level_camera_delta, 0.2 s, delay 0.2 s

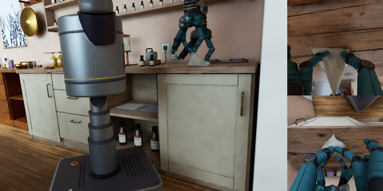R 335 -31 1388, 10 98 16, -86 0 51, 0, tips 0 -16 233, 37 124 232, 0 10 234, -37 139 227. L 428 49 1512, 1 100 0, 81 0 -59, 44, tips 0 37 232, 37 -164 206, 0 -35 235, -37 -164 207. Camera 992, -1 20 98, 100 5 0

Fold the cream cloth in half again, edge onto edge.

R500500500500500500501t500531484i500500500m500457476r500504498 L500514499500500500501t500500500i500500500m500500500r500500499
